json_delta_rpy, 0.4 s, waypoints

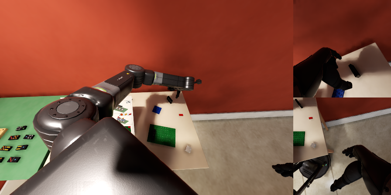R 333 -330 295, -57 29 -77, 81 8 -57, 96, tips 15 -12 123, 21 106 124, 4 106 125, -13 107 122, -28 104 102. L 574 206 137, 0 0 -100, -55 -83 0, 55, tips 15 1 124, 15 -95 126, 6 -44 74, -10 -41 66, -21 -40 59. Base. Head 40 52. Camera 50 46 720, 47 40 -79, 64 -77 0

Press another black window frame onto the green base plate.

{"right": {"position": {"x": 0.0, "y": 0.1, "z": 0.0}}, "left": {"position": {"x": 4.9, "y": 20.3, "z": -74.2}, "rotation": {"roll": -0.1, "pitch": -0.2, "yaw": 7.6}, "thumb": {"thumb_x": 0.1, "thumb_y": 0.0, "thumb_z": 0.0}, "middle": {"middle_x": 0.0, "middle_y": 0.0, "middle_z": 0.1}, "ring": {"ring_x": 0.0, "ring_y": 0.1, "ring_z": -0.3}, "little": {"little_x": 0.2, "little_y": 0.0, "little_z": 0.1}}, "base": {"forward": 0.1, "left": 0.0, "turn_left": 0.0}}
